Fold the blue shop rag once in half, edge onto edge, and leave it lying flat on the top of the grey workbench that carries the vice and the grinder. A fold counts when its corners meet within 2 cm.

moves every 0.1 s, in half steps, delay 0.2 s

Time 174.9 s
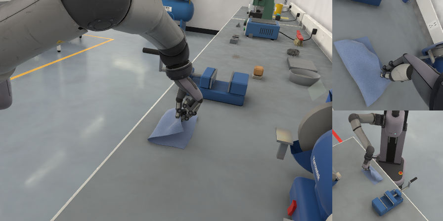C527 R517584409472596500596528501000t512535605i521542605m505544608r492536547e478508343

R490470517495498487500
R480444532489494475500
R477424546485492468500
R479424548481494468500
R485434543481494474500
R494448538480496480500
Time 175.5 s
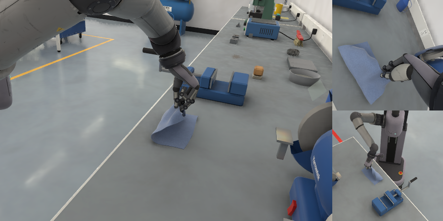C527 R516576413483598494599517502000t512535605i521542605m505544608r492536547e476504346

R501466530479498488500
R507480525480502496500
R520494520479510504500
R531500513479518512500
R545508507478524520500
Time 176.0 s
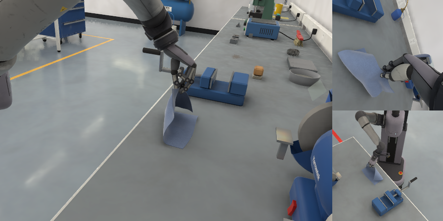C527 R516568418494598481600507502000t512534605i521541605m505544608r492536547e473497357

R552510502481528524500
R540510500486522521500
hold
hold
R500498500
